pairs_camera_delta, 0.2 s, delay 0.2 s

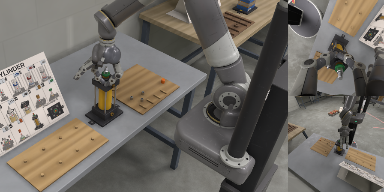R -157 -64 1491, -9 78 61, -97 -22 13, 7, tips 0 -18 175, 30 117 163, 0 13 178, -30 118 163. Base. Camera 1101, 10 -78 -62

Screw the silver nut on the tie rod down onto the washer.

position x=+1 y=-1 z=+0 rotation rx=-0.4 ry=+3.0 rz=+2.3 grip=+8 thumb thumb_x=+0 thumb_y=-5 thumb_z=+0 index index_x=+0 index_y=+6 index_z=-5 middle middle_x=+0 middle_y=+4 middle_z=+0 ring ring_x=+0 ring_y=+5 ring_z=-4 | base forward=+0 left=+0 turn_left=+0.0
